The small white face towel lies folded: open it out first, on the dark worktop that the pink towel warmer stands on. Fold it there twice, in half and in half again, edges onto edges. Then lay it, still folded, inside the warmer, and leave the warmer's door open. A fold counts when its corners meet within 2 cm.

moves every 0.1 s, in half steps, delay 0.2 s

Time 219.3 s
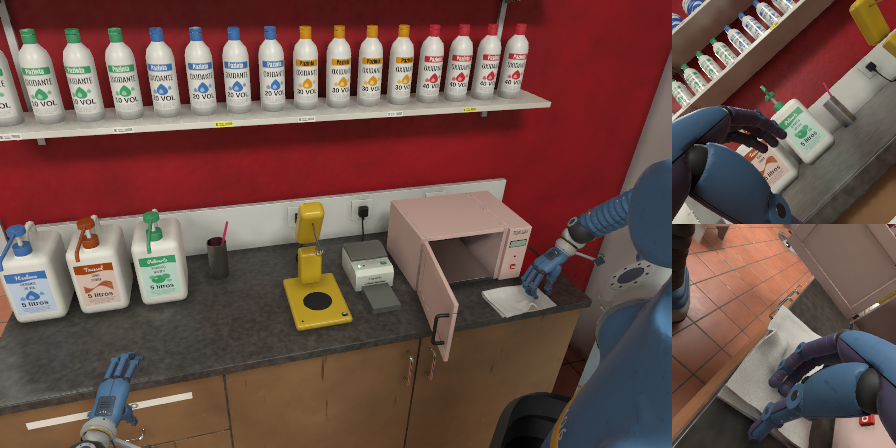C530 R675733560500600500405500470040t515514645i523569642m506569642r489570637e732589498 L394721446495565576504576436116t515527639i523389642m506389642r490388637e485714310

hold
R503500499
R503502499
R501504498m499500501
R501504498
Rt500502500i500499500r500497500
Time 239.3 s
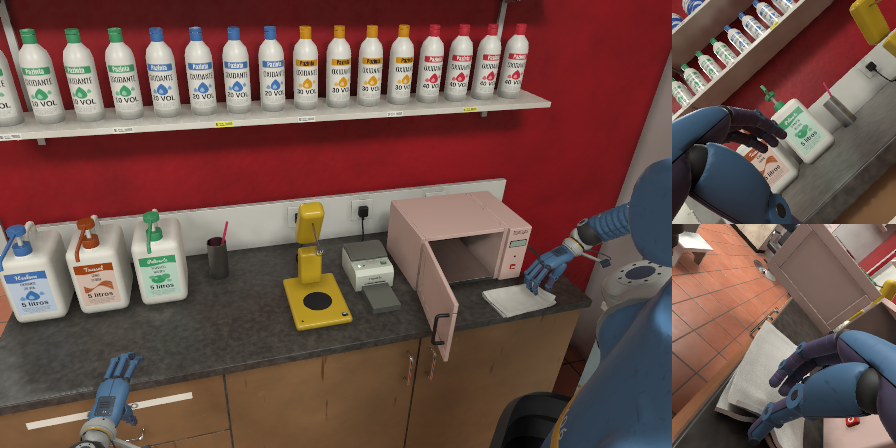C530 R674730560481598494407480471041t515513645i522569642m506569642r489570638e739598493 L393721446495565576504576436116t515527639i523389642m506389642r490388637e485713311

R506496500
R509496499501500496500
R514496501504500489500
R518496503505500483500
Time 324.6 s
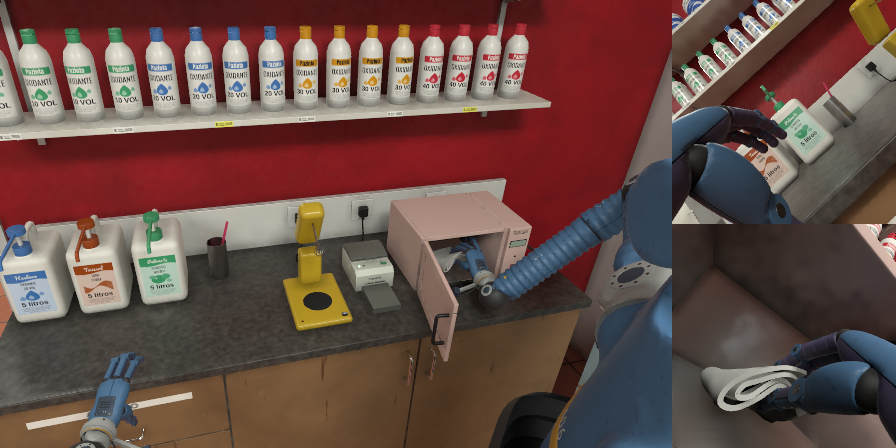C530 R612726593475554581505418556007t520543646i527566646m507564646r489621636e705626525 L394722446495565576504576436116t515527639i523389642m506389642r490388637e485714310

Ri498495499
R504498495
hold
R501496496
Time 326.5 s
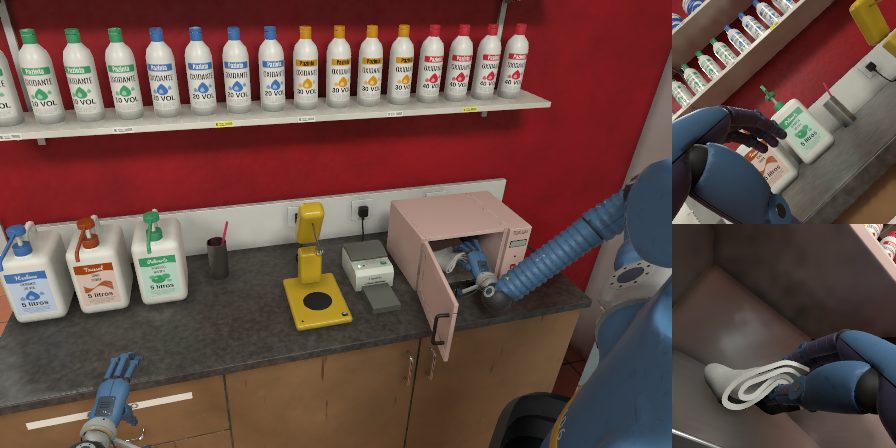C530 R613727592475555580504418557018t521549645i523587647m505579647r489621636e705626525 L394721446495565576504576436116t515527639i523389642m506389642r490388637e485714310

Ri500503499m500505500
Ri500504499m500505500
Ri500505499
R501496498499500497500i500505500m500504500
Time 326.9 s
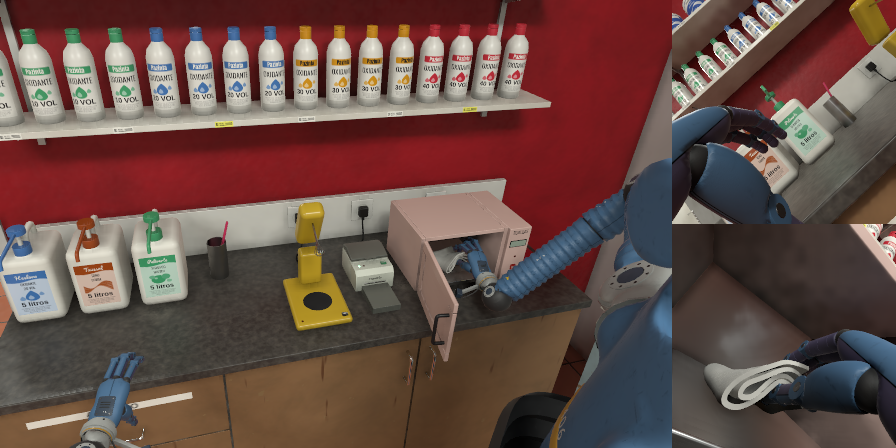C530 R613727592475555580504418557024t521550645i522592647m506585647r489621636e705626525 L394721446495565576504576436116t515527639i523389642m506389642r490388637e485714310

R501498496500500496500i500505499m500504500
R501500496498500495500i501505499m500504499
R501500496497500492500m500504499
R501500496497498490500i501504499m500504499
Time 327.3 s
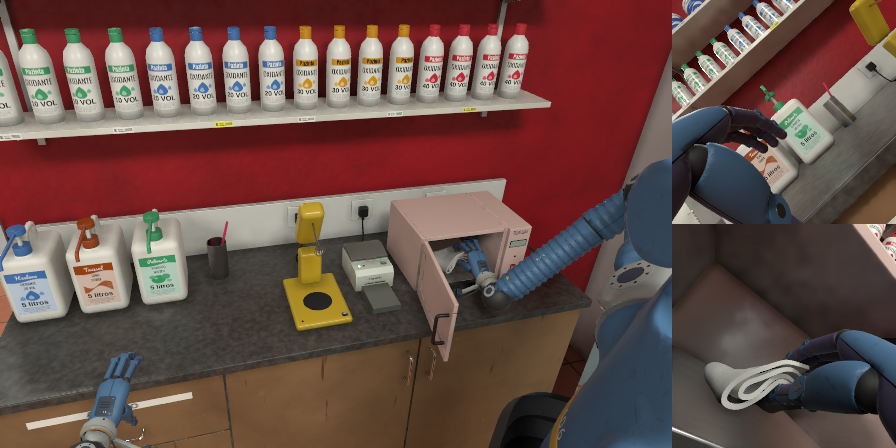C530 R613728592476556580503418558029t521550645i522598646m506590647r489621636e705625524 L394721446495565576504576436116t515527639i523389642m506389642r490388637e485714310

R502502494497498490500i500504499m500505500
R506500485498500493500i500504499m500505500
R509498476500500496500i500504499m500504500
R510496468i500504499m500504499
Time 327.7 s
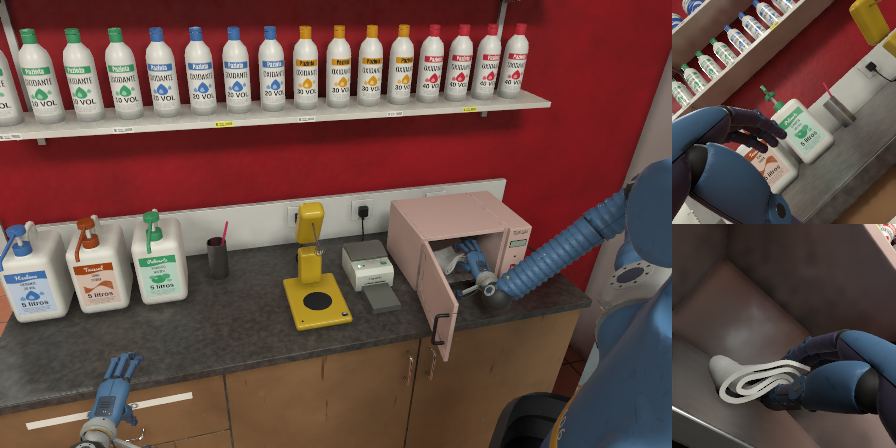C530 R614729591479559578497420560035t521550645i523603644m506596646r489621636e706625524 L394721446495565576504576436116t515527639i523389642m506389642r490388637e485714310

R511496466i500504499m500503499
R511496466i500504499m500503499
R511496466i500503499m500504499
R509496465i500502499m500504499
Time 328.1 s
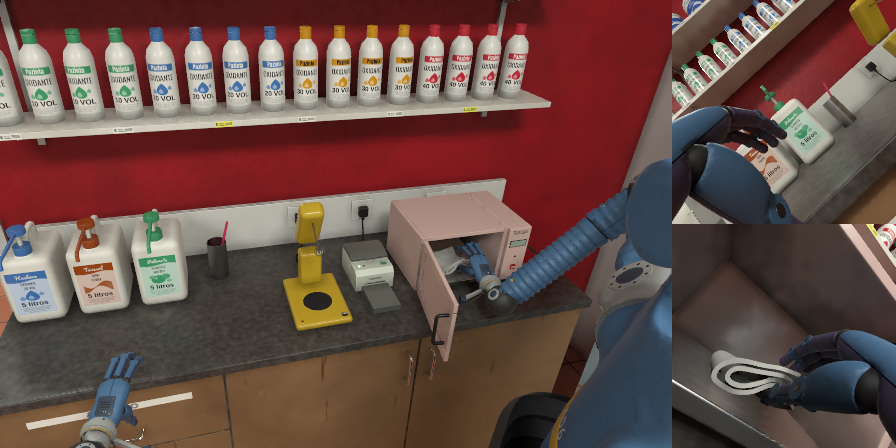C530 R616729585480559578496420560039t521550645i523608643m506600645r489621636e707623523 L394721446495565576504576436116t515527639i523389642m506389642r490388637e485714310

R509496467m500504499
R508496475m500504499
R505496483m500504499
R504496491m500504499
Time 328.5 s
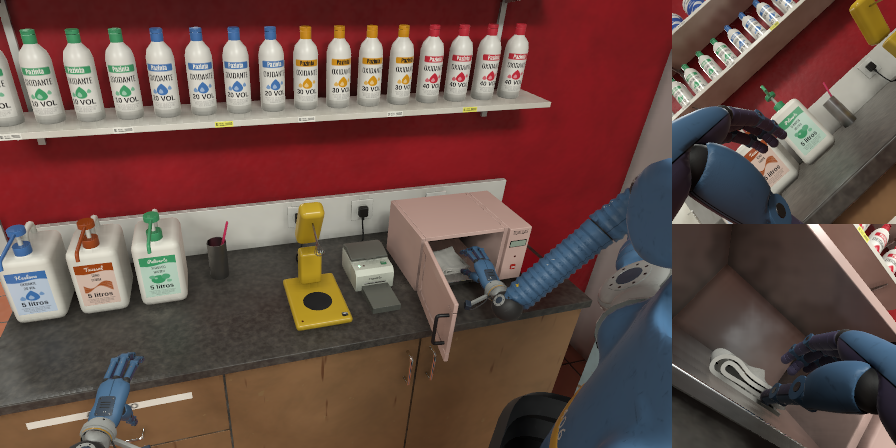C530 R618729579480559578496420560043t521550645i523610642m506605644r489621636e708622523 L394721446495565576504576436116t515527639i523389642m506389642r490388637e485714310

Rm500504499
hold
hold
R502492494
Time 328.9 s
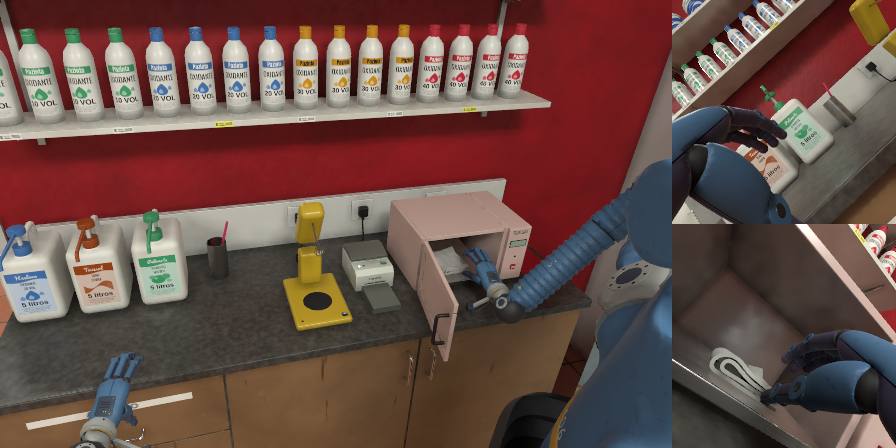C530 R619729577480559578496420559045t521550645i523611642m506610643r489621636e708622523 L394721446495565576504576436116t515527639i523389642m506389642r490388637e485714310

R503488493
R506482490e511498494
R510478487
R515476484
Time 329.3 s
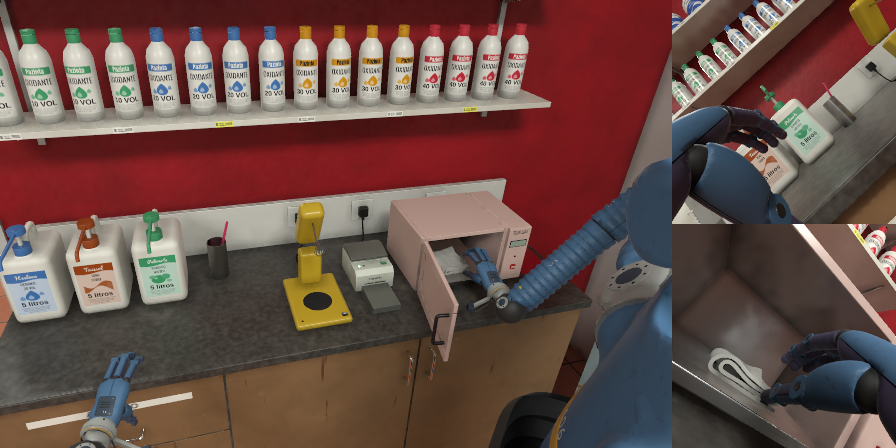C530 R619728577480559578496420560046t521550645i523611642m506611642r489621636e709621522 L394721446495565576504576436116t515527639i523389642m506389642r490388637e485714310

R520474482
R522474483
R521476485
R516480487
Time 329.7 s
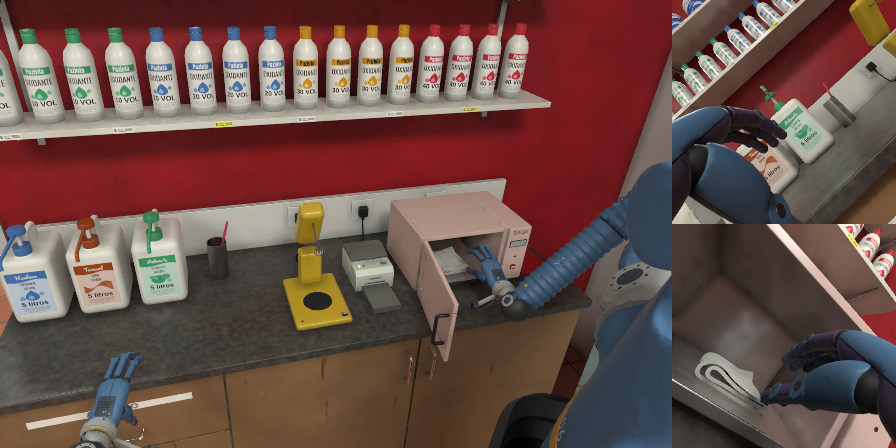C530 R622724574480559578496420560046t521550645i523611642m506611642r489621636e713617519 L394721446495565576504576436116t515527639i523389642m506389642r490388637e485714310

R512486492
R506492496
hold
hold
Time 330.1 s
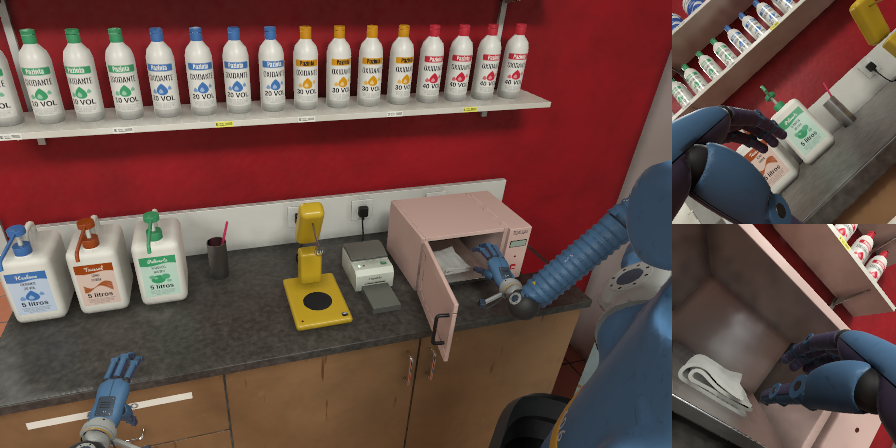C530 R625721572480559578496420560046t521550645i523611642m506611642r489621636e715615518 L394721446495565576504576436116t515527639i523389642m506389642r490388637e485714310

R493494495
R485494494
R472492494
R462492494
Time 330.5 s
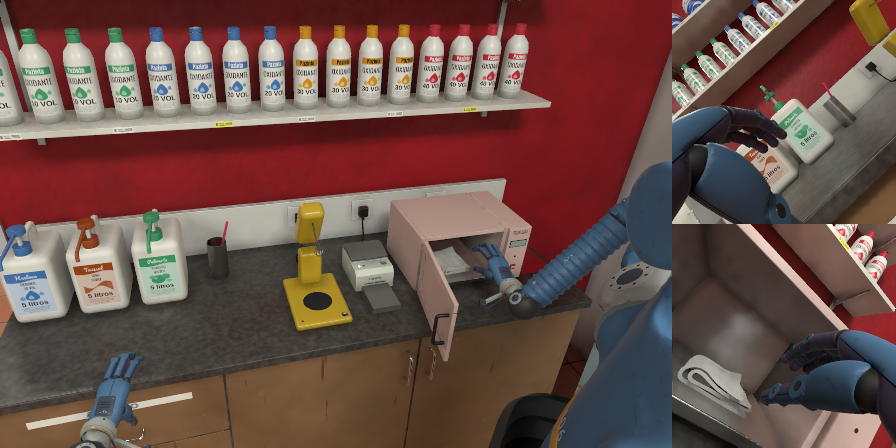C530 R624721572480559578496420560046t521550645i523611642m506611642r489621636e715615518 L394721446495565576504576436116t515527639i523389642m506389642r490388637e485714310

R454490491
R452490490
R452490490
R456490491
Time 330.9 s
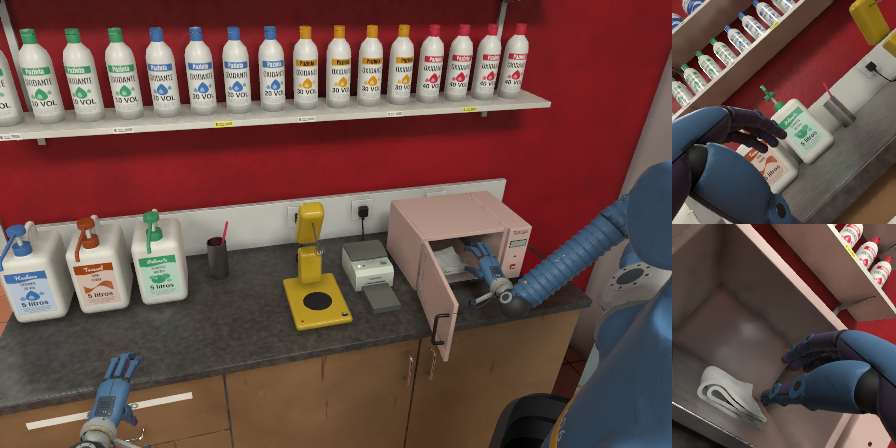C530 R615720570480559578496420560046t521550645i523611642m506611642r489621636e712619521 L394722446495565576504576436116t515527639i523389642m506389642r490388637e485714310

R468492494
R478494496
hold
hold
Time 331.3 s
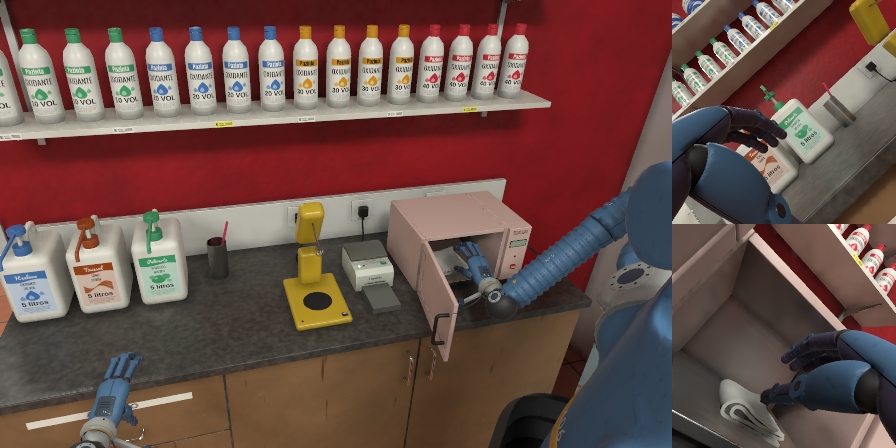C530 R607719569480559578496420560046t521550645i523611642m506611642r489621636e708623523 L394722446495565576504576436116t515527639i523389642m506389642r490388637e485714310

hold
Ri501494501
hold
Ri501494501
Ri500494501
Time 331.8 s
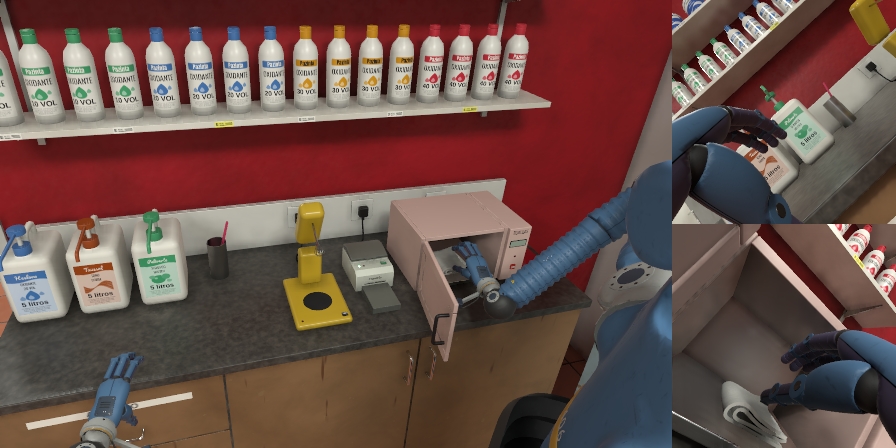C530 R607719570480559578496420560044t521550645i523607643m506611642r489621636e708623523 L394721446495565576504576436116t515527639i523389642m506389642r490388637e485714310

hold
Ri500496500
Ri500498500
Ri500498500
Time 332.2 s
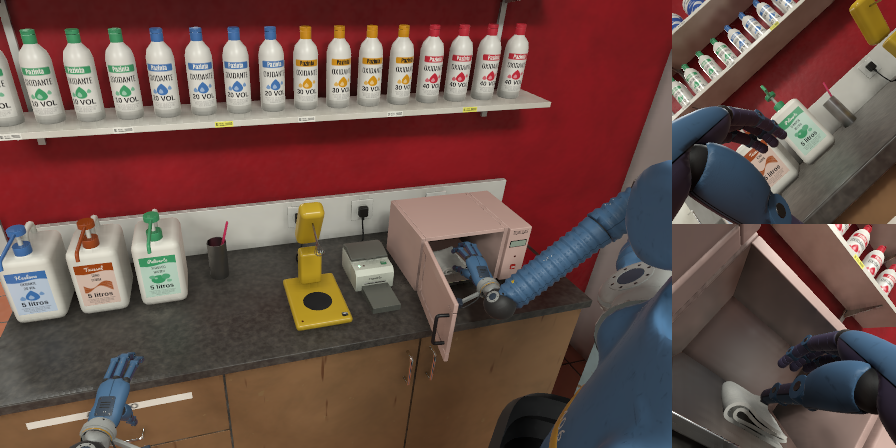C530 R607719570480559578496420560040t521550645i524600644m506611642r489621636e708623523 L394721446495565576504576436116t515527639i523389642m506389642r490388637e485714310

Ri500498500
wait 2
R504498500i500499500
R512502502501498498500
R522508509501496496500
R532514512502494494500i500499500
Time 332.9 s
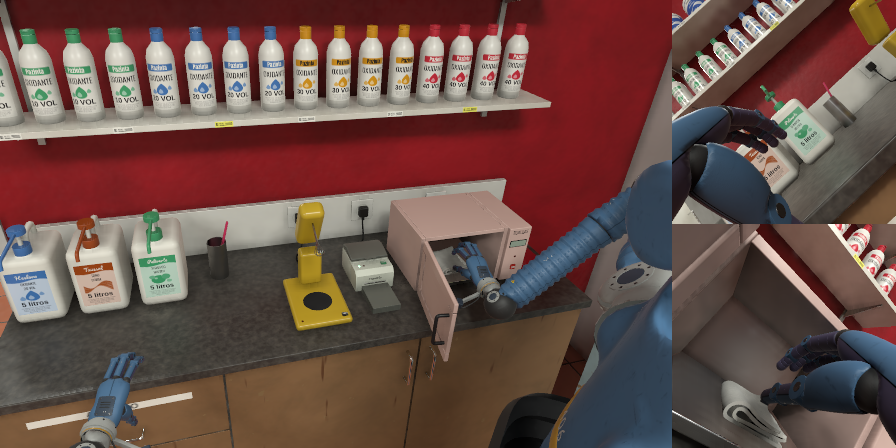C530 R608719570480559578495420559039t521550645i524597644m506611642r489621636e709622523 L394722446495565576504576436116t515527639i523389642m506389642r490388637e485714310

R537516515505492493500
R538518517505492493500
R536518518503492493500
R533518519502494494500
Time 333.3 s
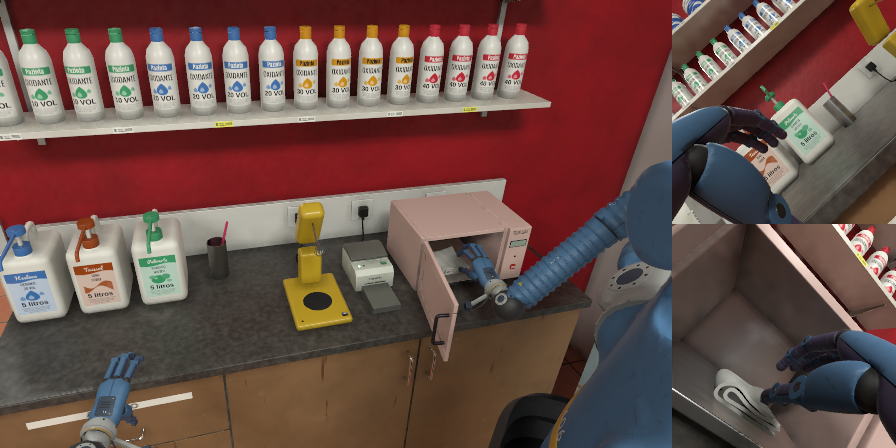C530 R615723574479558579488419557038t521550645i523596644m506611642r489621636e710620521 L394721446495565576504576436116t515527639i523389642m506389642r490388637e485714310

R522514515i500499499
R512510513
R504508512
R504508512i500498500
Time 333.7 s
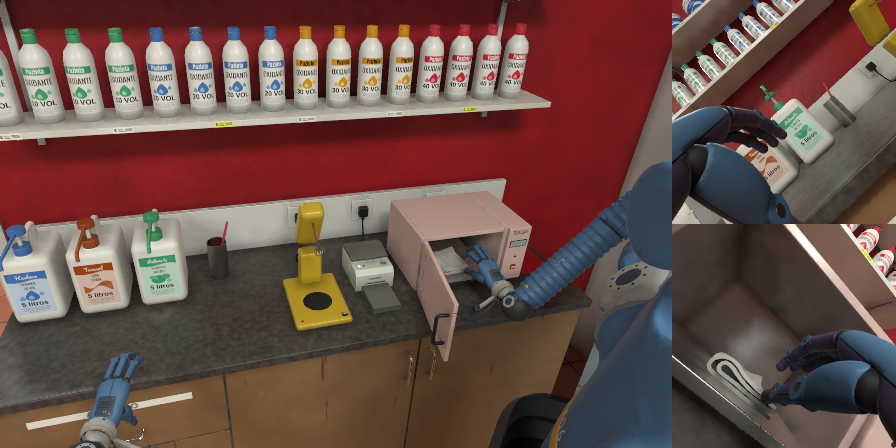C530 R620727578478558579485418556038t521550645i523595643m506611642r489621636e711620521 L394721446495565576504576436116t515527639i523389642m506389642r490388637e485714310

R501504509
R500502504i500498500
hold
hold
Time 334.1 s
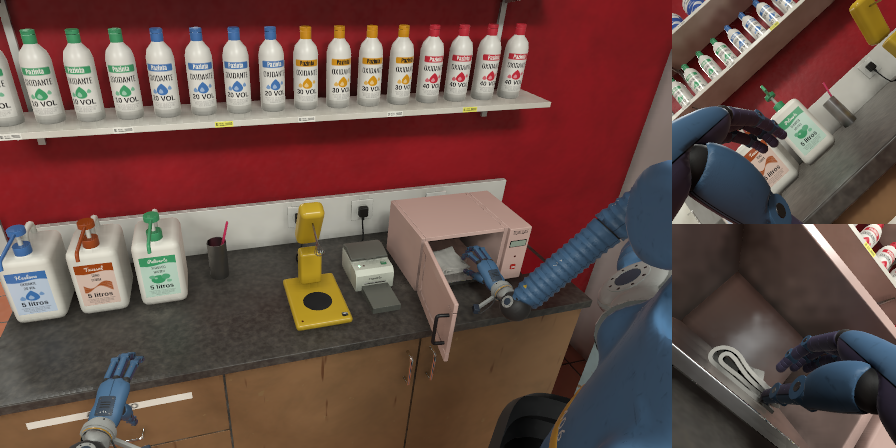C530 R620729580478558579485418556037t521550645i523593643m506611642r489621636e710621522 L394721446495565576504576436116t515527639i523389642m506389642r490388637e485714310

hold
R500496500
hold
R499496502
R499496504
R499496504
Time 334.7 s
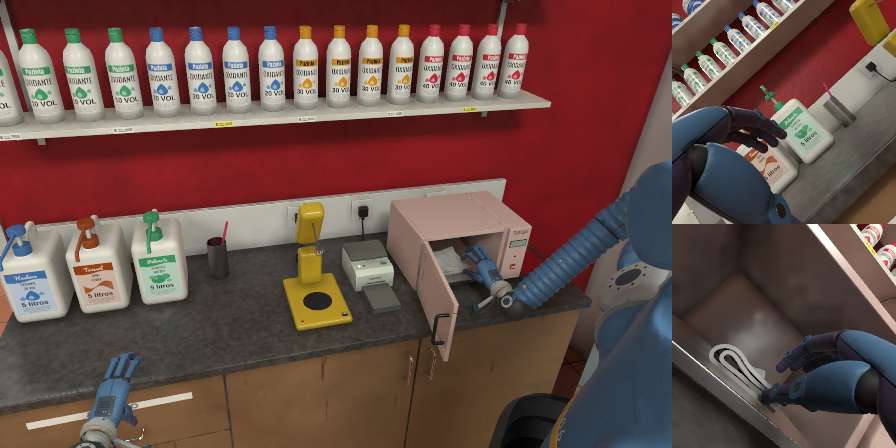C530 R620730581478558579485418556037t521550645i523593643m506611642r489621636e710621522 L394721446495565576504576436116t515527639i523389642m506389642r490388637e485714310

R500496504
R500496504
R499494504
hold
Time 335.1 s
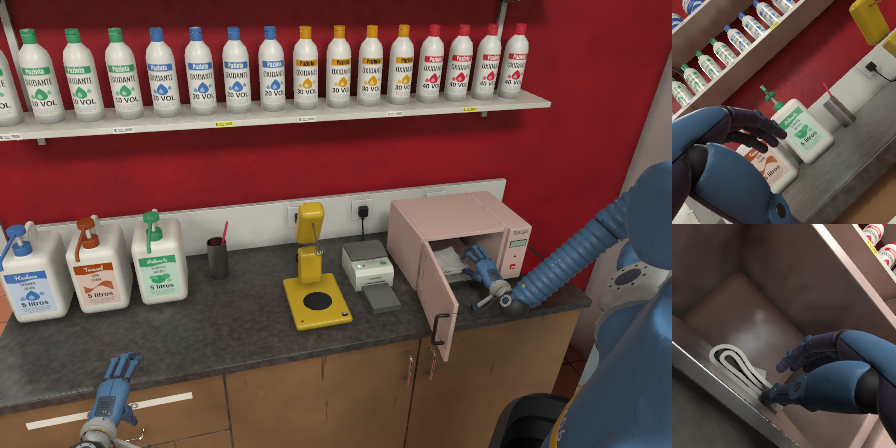C530 R620730582478558579485418556037t521550645i523593643m506611642r489621636e710621522 L394721446495565576504576436116t515527639i523389642m506389642r490388637e485714310

R501492498
R501490498
R501488498
hold
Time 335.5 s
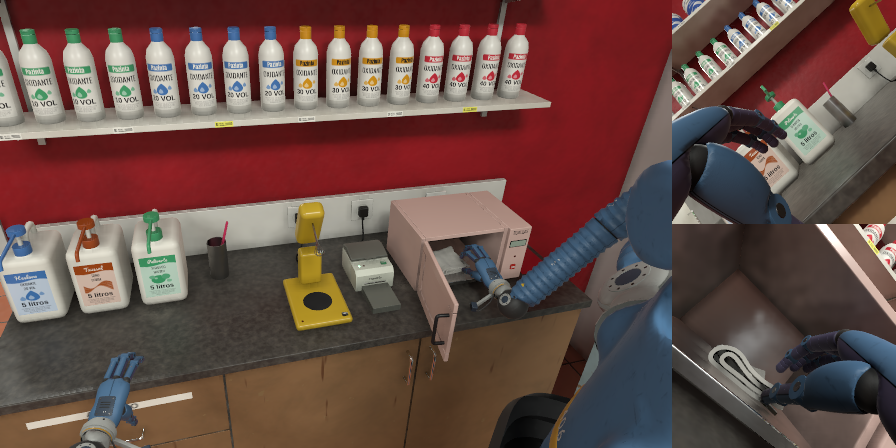C530 R620729583478558579485418556037t521550645i523593643m506611642r489621636e710621522 L394721446495565576504576436116t515527639i523389642m506389642r490388637e485714310

R501492496
R501492498
R501492498
hold
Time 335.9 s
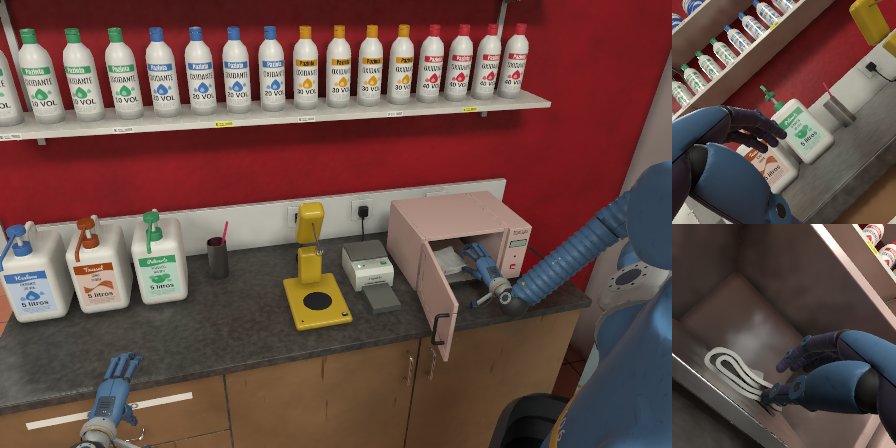C530 R619728583478558579485418556037t521550645i523593643m506611642r489621636e710620522 L394721446495565576504576436116t515527639i523389642m506389642r490388637e485714310

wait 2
R501494496
hold
R501492496
R500492496
R500492496
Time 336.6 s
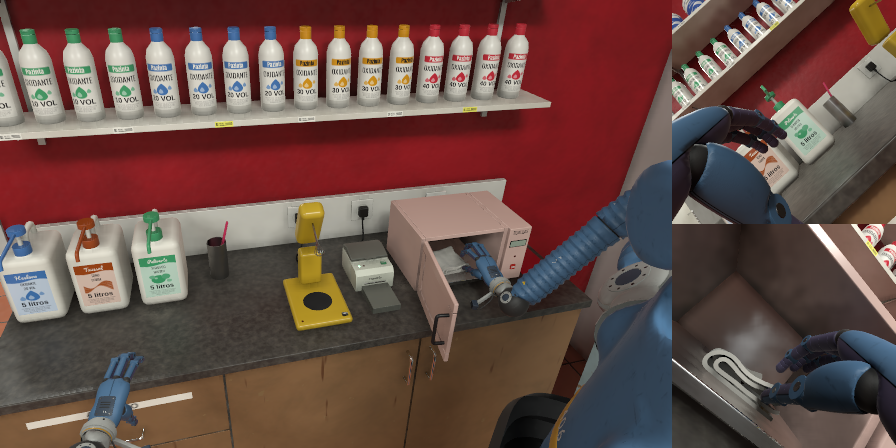C530 R620728583478558579485418556037t521550645i523593643m506611642r489621636e711620521 L394721446495565576504576436116t515527639i523389642m506389642r490388637e485714310

R501494496
hold
hold
hold
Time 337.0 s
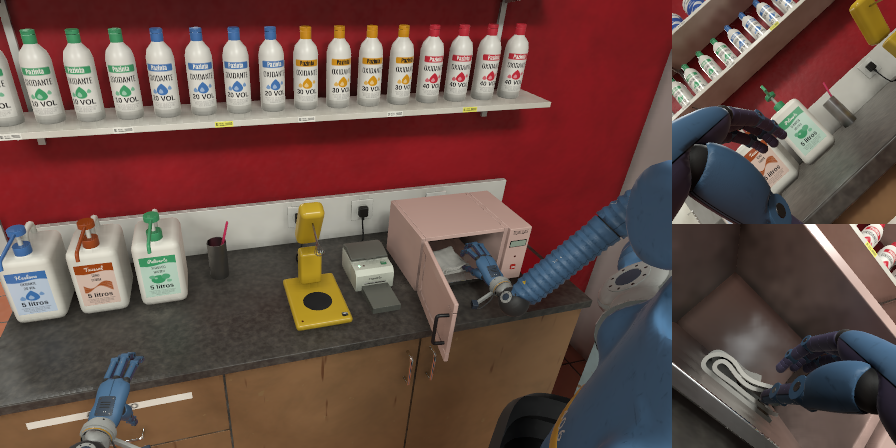C530 R620727582478558579485418556037t521550645i523593643m506611642r489621636e711619521 L394721446495565576504576436116t515527639i523389642m506389642r490388637e485714310

R501494496
hold
R501494496
R500494496
R500492496
R501492496
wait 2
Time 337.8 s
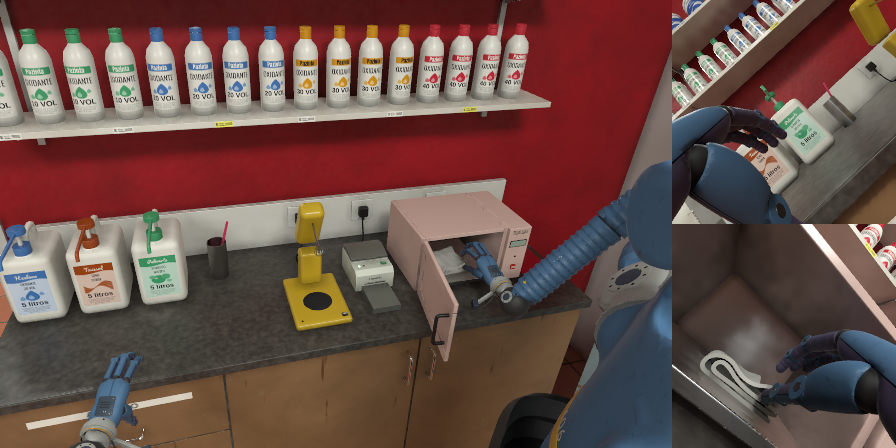C530 R620726582478558579485418556037t521550645i523593643m506611642r489621636e711619521 L394721446495565576504576436116t515527639i523389642m506389642r490388637e485714310

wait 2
R499494497
R498494499
R497494501
R497494501
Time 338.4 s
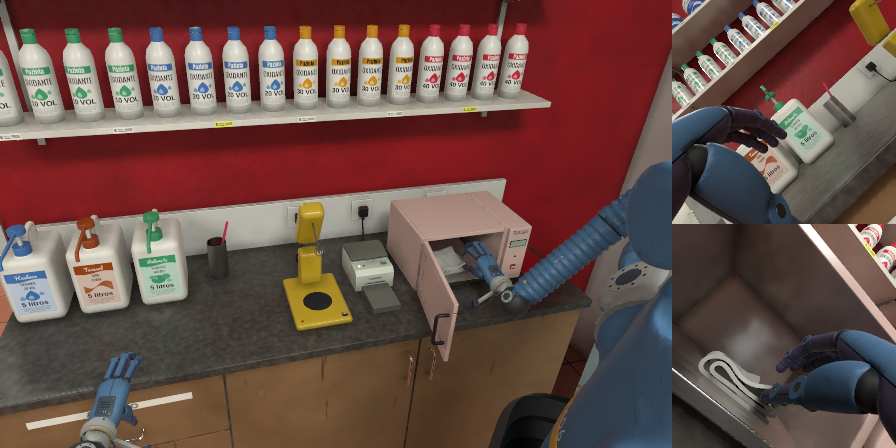C530 R620726582478558579485418556037t521550645i523593643m506611642r489621636e711619521 L394721446495565576504576436116t515527639i523389642m506389642r490388637e485714310

R497494501
R497494503
R495494502
R496494500
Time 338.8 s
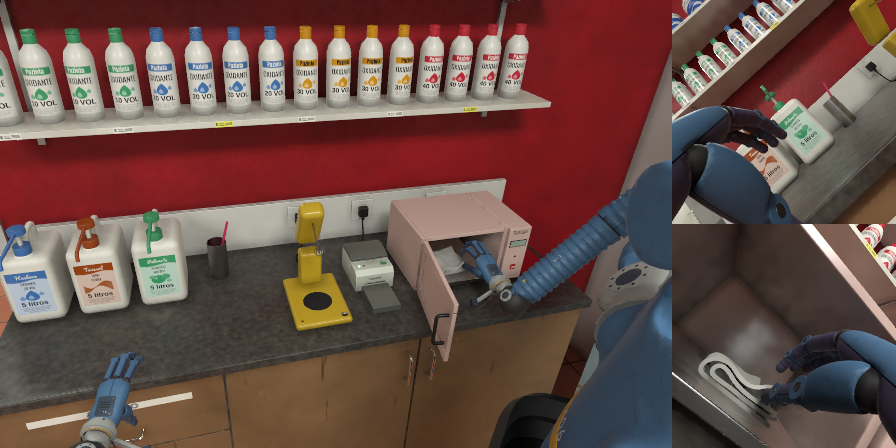C530 R619726583478558579485418556037t521550645i523593643m506611642r489621636e711619521 L394721446495565576504576436116t515527639i523389642m506389642r490388637e485714310

R497496501
R497496501
R497496501
R497494501
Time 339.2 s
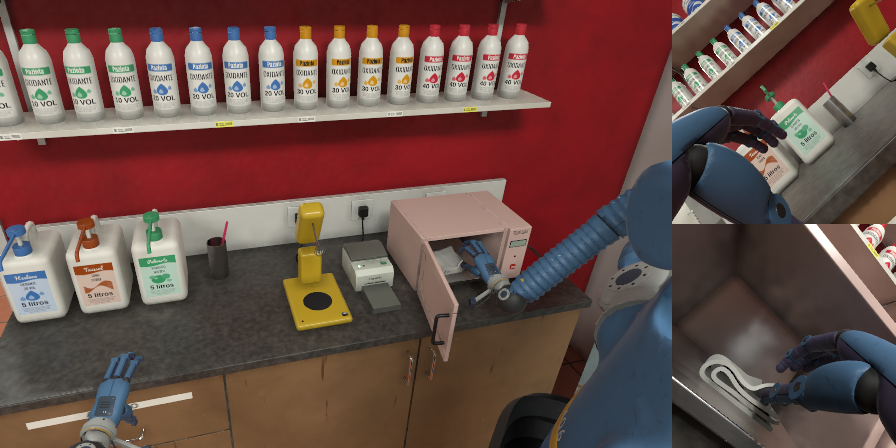C530 R618726584478558579485418556037t521550645i523593643m506611642r489621636e711620521 L394721446495565576504576436116t515527639i523389642m506389642r490388637e485714310

hold
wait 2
Ri501494500
Ri502494500
Ri502494500
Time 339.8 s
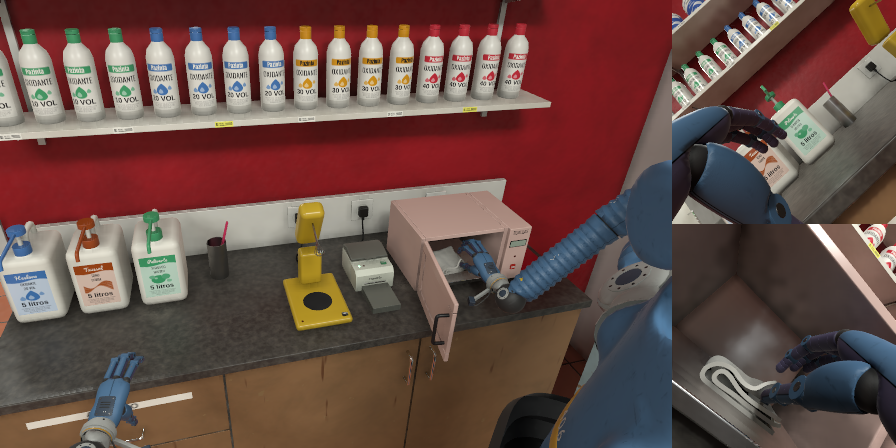C530 R617725584478558579485418556037t521550645i523593643m506611642r489621636e711620521 L394721446495565576504576436116t515527639i523389642m506389642r490388637e485714310

Ri502495500
hold
Ri500496501
Ri500497501
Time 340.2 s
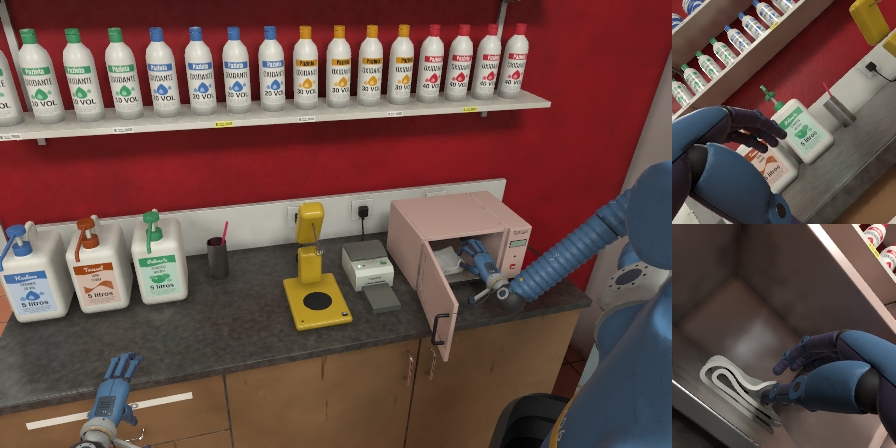C530 R617726584478558579485418556033t521550645i526585643m506611642r489621636e711620521 L394721446495565576504576436116t515527639i523389642m506389642r490388637e485714310

Ri499496500
Ri499495500
Ri499495500
hold
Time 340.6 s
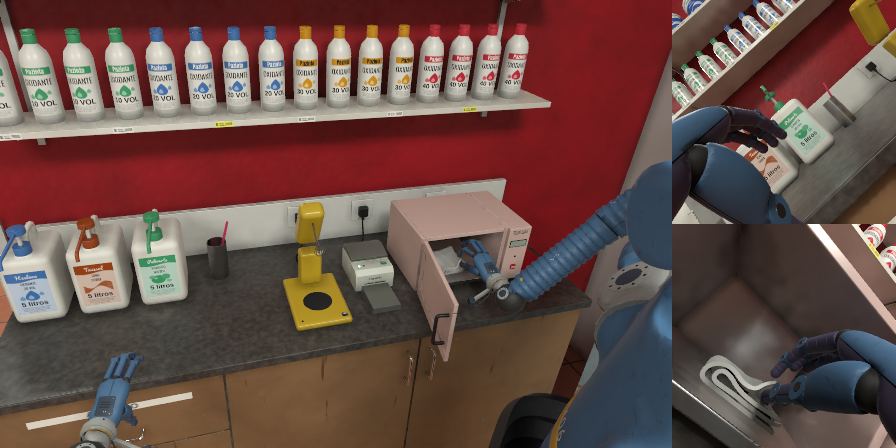C530 R617726584478558579485418556030t521550645i526580643m506611642r489621636e711620521 L394721446495565576504576436116t515527639i523389642m506389642r490388637e485714310

Ri500496500
Ri500496500
Ri499496500
Ri499496500
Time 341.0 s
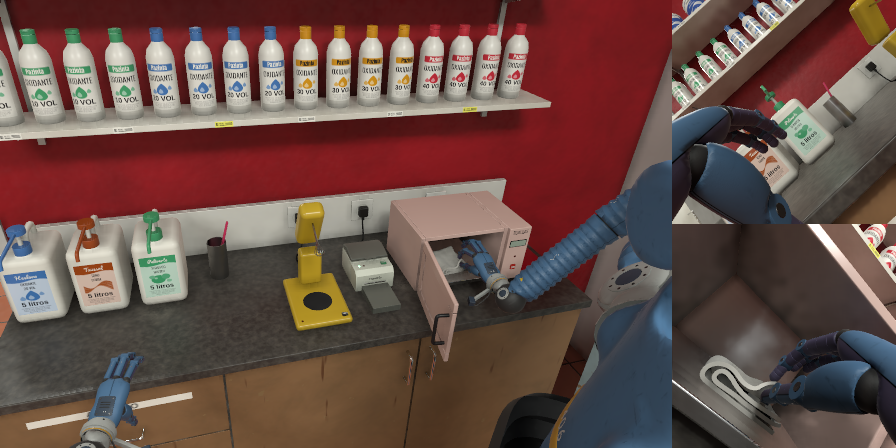C530 R617726584478558579485418556028t521550645i525575643m506611642r489621636e711620521 L394721446495565576504576436116t515527639i523389642m506389642r490388637e485714310

Ri499496500
Ri500496500
R499494497i500495499
Ri499495499
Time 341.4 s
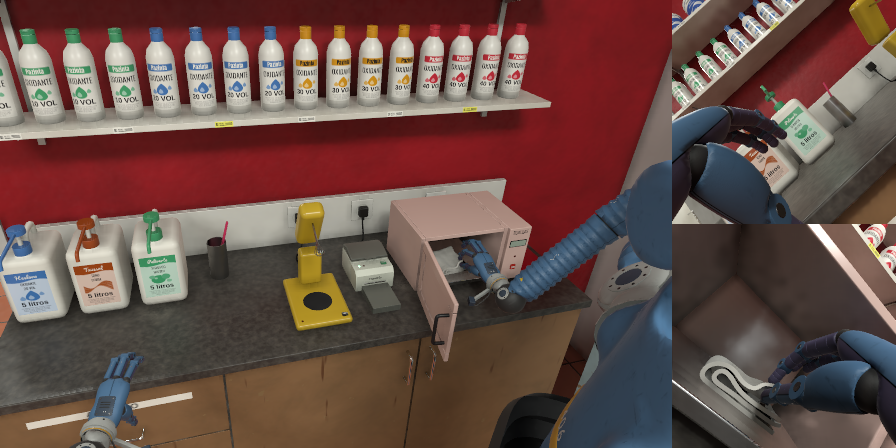C530 R617726584478558579485418556026t521550645i524571643m506611642r489621636e711620521 L394721446495565576504576436116t515527639i523389642m506389642r490388637e485714310

R501494498i499496499
Ri499496500
R501494498
Ri500496500
R501494498i500496499
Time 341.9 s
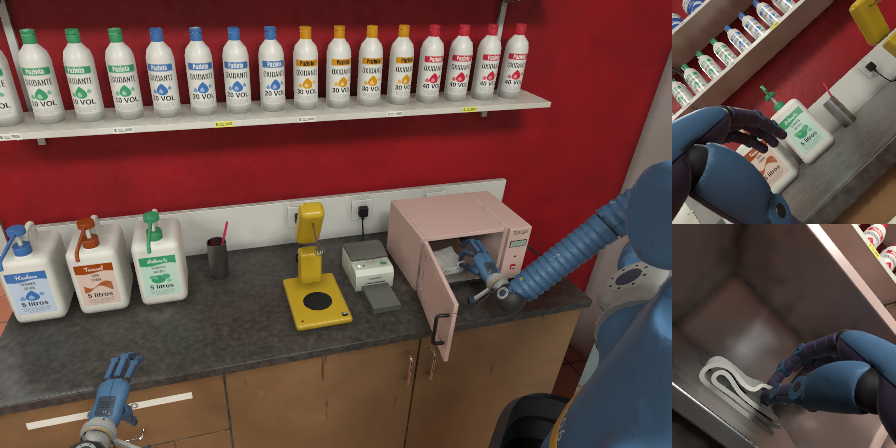C530 R617725584478558579485418556024t521549645i523565643m506611642r489621636e711619521 L394721446495565576504576436116t515527639i523389642m506389642r490388637e485714310

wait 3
R503494497
R505494498
R508494501
R512496502
R514496503
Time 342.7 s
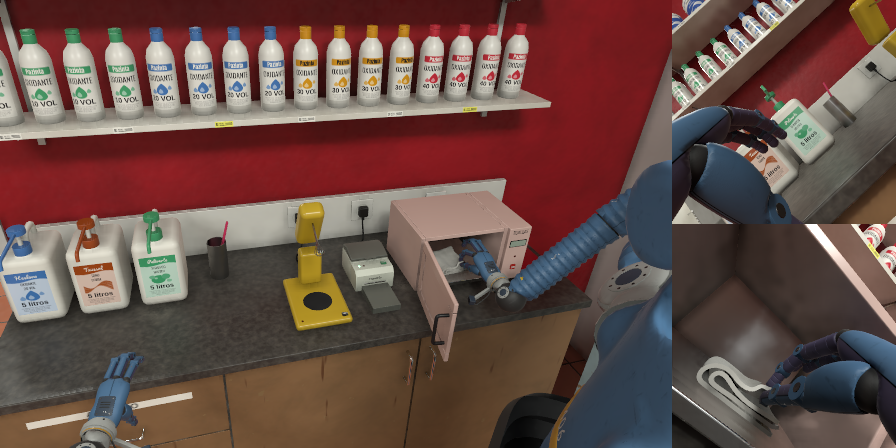C530 R618725584478558579485418556024t521548645i524564643m506611642r489621636e711619521 L394721446495565576504576436116t515527639i523389642m506389642r490388637e485714310

R514494501
R514494501
R512494502
R512494502
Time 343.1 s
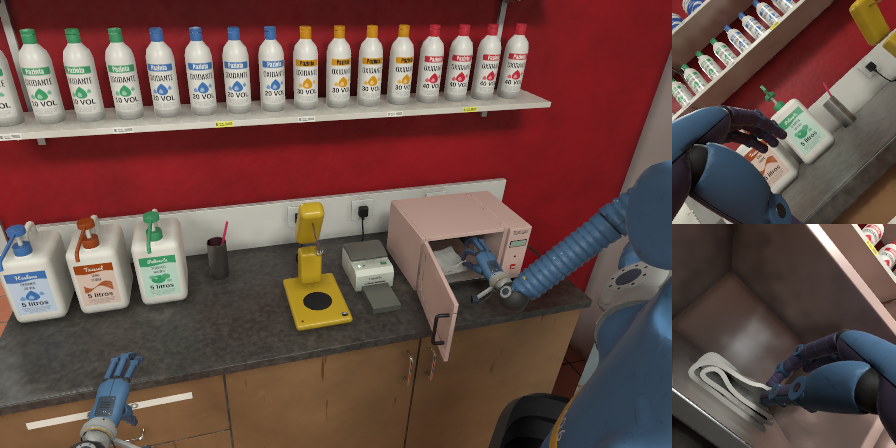C530 R621725586478558579485418556024t521548645i524564643m506611642r489621636e712617520 L394721446495565576504576436116t515527639i523389642m506389642r490388637e485714310

R512494502
R511494500e506508496
R506494500e503506499
Re500508500
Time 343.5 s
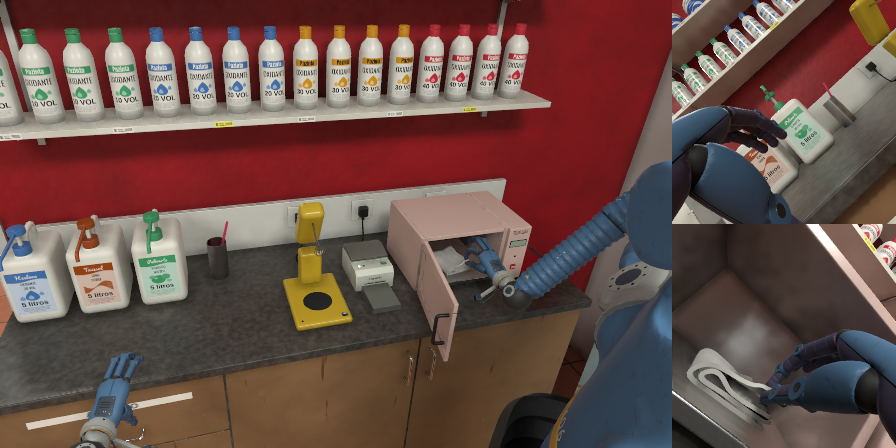C530 R623724587478558579485418556024t521548645i524564643m506611642r489621636e713617519 L394722446495565576504576436116t515527639i523389642m506389642r490388637e485714310

hold
hold
hold
hold
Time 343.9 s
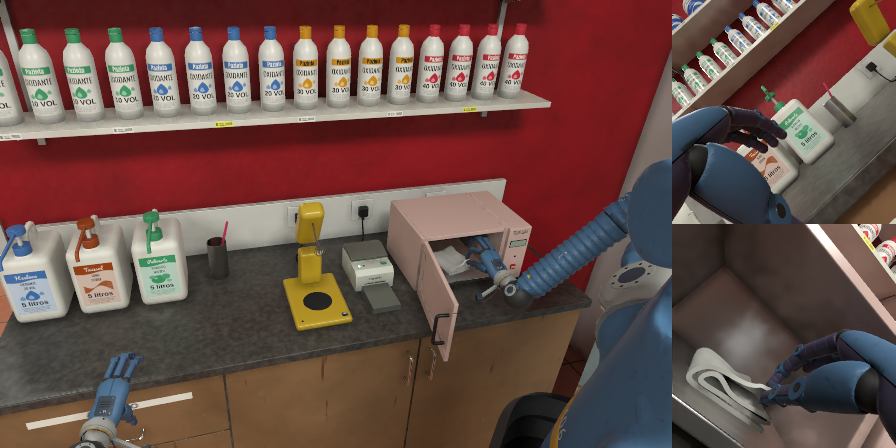C530 R623725587478558579485418556024t521548645i524564643m506611642r489621636e714617519 L394722446495565576504576436116t515527639i523389642m506389642r490388637e485714310

R501496496
R501496496501500498500
R501496498501500496500
R500496500501500492500
R500494500502500484500
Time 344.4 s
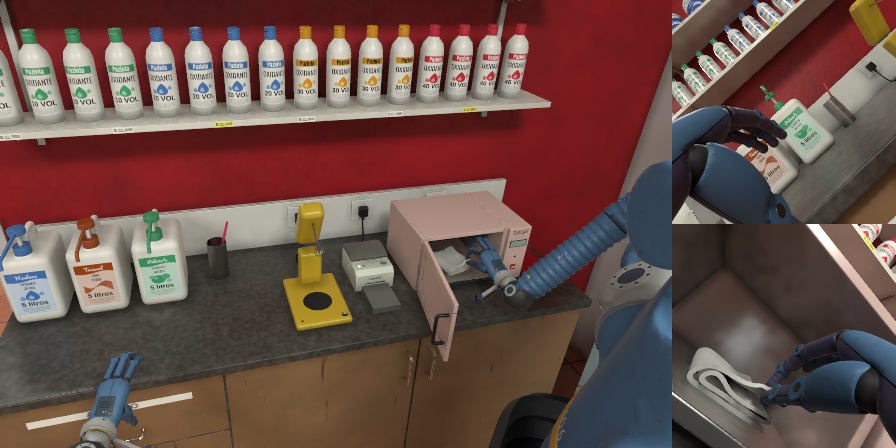C530 R623724587478558579485418556024t521548645i524564643m506611642r489621636e714617519 L394721446495565576504576436116t515527639i523389642m506389642r490388637e485714310

R499494502503500475500
R499494502503500471500
R499494504503502469500
R499494504503502471500
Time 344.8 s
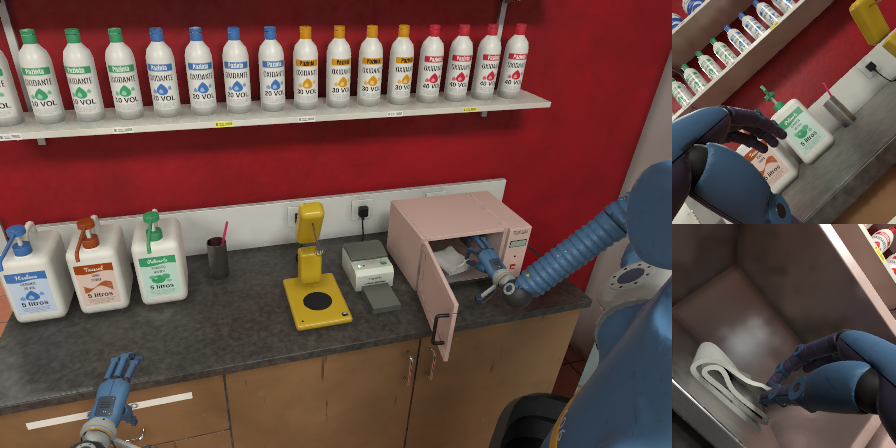C530 R624724588485559580475420554024t521548645i524564643m506611642r489621636e714617519 L394721446495565576504576436116t515527639i523389642m506389642r490388637e485714310

R499496502502500473500
R500496500502500479500
R500494500501500487500
R501494498500500494500
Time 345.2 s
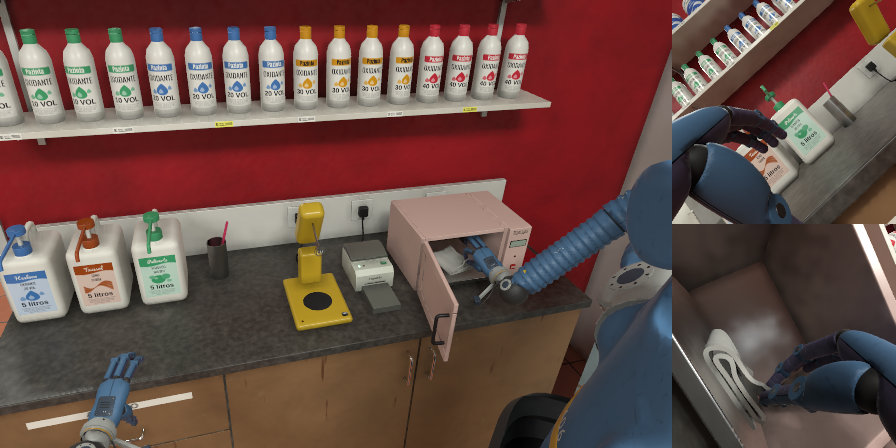C530 R624724589498559581459426553024t521548645i524564643m506611642r489621636e714616519 L394722446495565576504576436116t515527639i523389642m506389642r490388637e485714310

hold
hold
hold
R501498498
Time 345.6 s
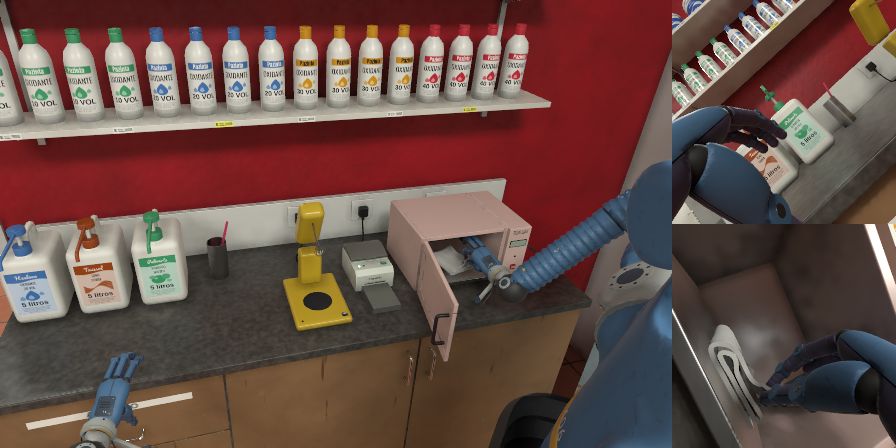C530 R624724589502559581455428553024t521548645i524564643m506611642r489621636e714616519 L394721446495565576504576436116t515527639i523389642m506389642r490388637e485714310

R500498500
hold
R502496501
R502498501
R502500501
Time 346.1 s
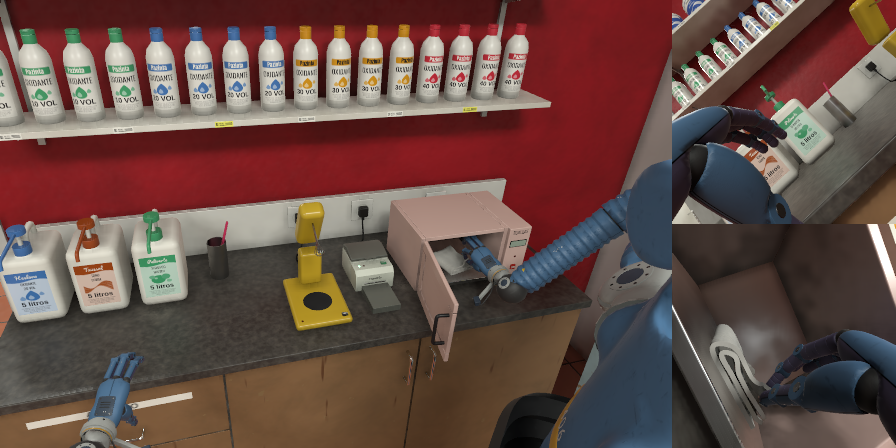C530 R624724589502559581455428553024t521548645i524564643m506611642r489621636e714616519 L394722446495565576504576436116t515527639i523389642m506389642r490388637e485714310

R501502498
R501502498
hold
R499498497
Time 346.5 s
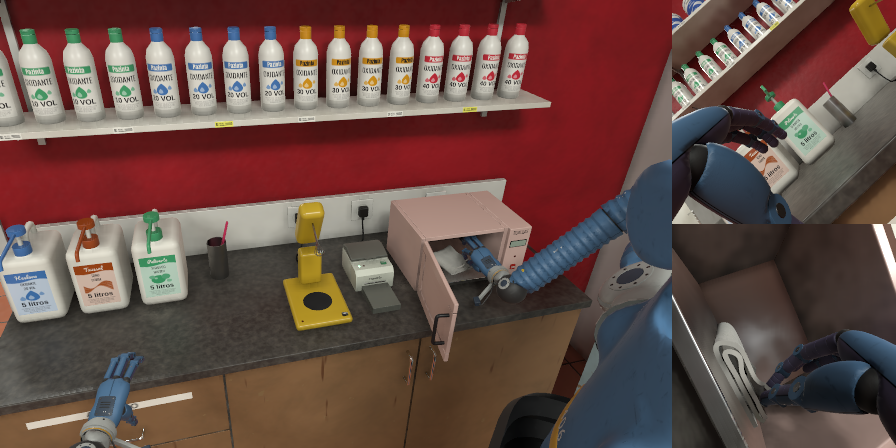C530 R624725590502559581455428553024t521548645i524564643m506611642r489621636e713617519 L394721446495565576504576436116t515527639i523389642m506389642r490388637e485714310

hold
hold
R501496496
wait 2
R499496497500500504500
R499496497498500510500
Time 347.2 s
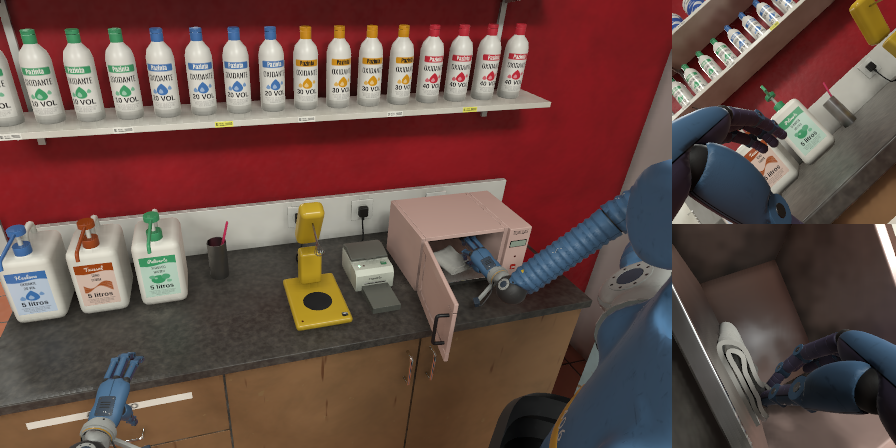C530 R624726590502559581455428553024t521548645i524564643m506611642r489621636e713617520 L394721446495565576504576436116t515527639i523389642m506389642r490388637e485714310

R497496497495500517500
R495494496492500525500
R495494496493500529500
R495496496493500529500
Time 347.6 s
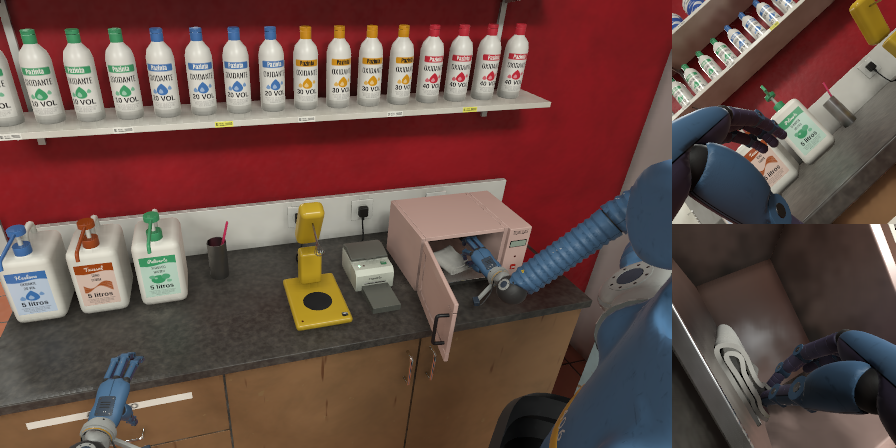C530 R623726590496561580462426555024t521548645i524564643m506611642r489621636e713617519 L394721446495565576504576436116t515527639i523389642m506389642r490388637e485714310

R493496495493500529500
R493496495493500529500
R495496496494500528500
R495496496494500526500
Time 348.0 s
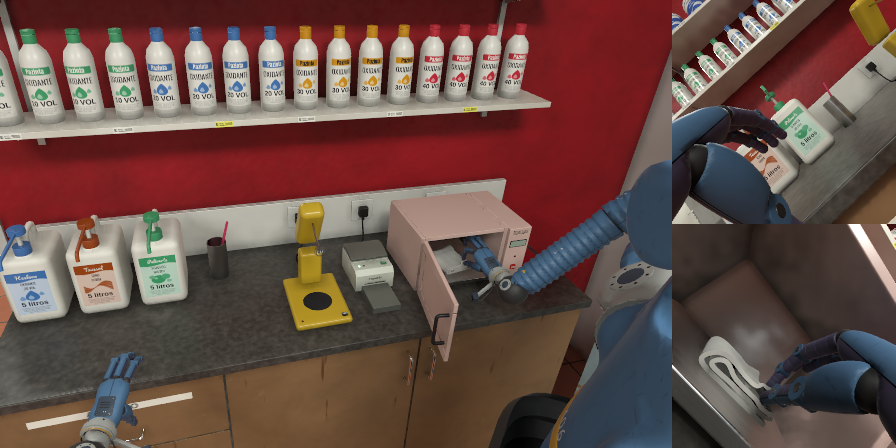C530 R621726589483563576478423559024t521548645i524564643m506611642r489621636e713617519 L394721446495565576504576436116t515527639i523389642m506389642r490388637e485714310

R495498496494500526500
R493498495492500525500
R493498495493500523500
R493498495495500524500
